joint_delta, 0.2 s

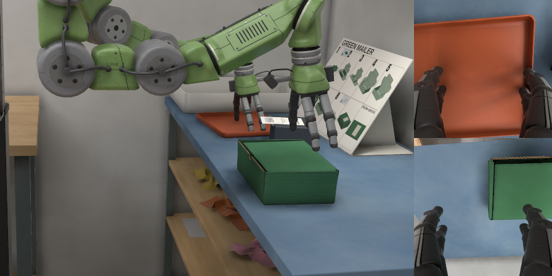R joints -7 1 76 40 52 -138 -33, 585 -135 166, 17 1 -98, -5 100 0, 126, tips 19 -74 147, 18 74 147, -18 74 147, -18 -74 147. L joints 33 31 24 44 39 -109 98, 590 506 24, 18 2 -98, 11 -99 0, 126, tips 19 74 146, 18 -74 147, -18 -74 147, -18 74 147. Torso joints 737. Base. Camera 162 -1470 531, 15 95 -27, 99 -14 5

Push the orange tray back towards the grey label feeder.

Rt500500500i500500500m500500500r500500500 L488470522520508482512500t500500500i500500500m500500500r500500501 B500500500
